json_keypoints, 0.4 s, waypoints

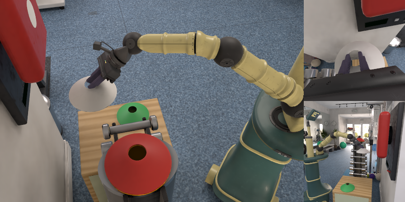R 457 -679 1130, 58 -50 -64, -65 -76 0, 24. Camera 921 -117 1840, -55 -35 -76, -54 84 0
{"arm": {"points": [386.8, -619.6, 1207.0, 471.2, -662.6, 1130.0, 442.6, -696.2, 1130.2]}}

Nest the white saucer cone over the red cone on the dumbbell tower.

{"arm": {"points": [375.5, -599.0, 1298.2, 466.4, -627.9, 1221.0, 439.2, -670.2, 1221.2]}}
